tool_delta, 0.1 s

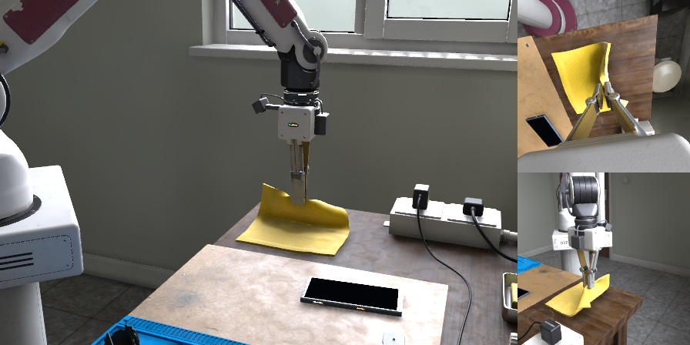R 79 372 1018, 0 100 0, 33 0 94, 5. Camera 1189, 0 31 95, 100 0 0

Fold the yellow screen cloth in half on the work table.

R499449506500500501501
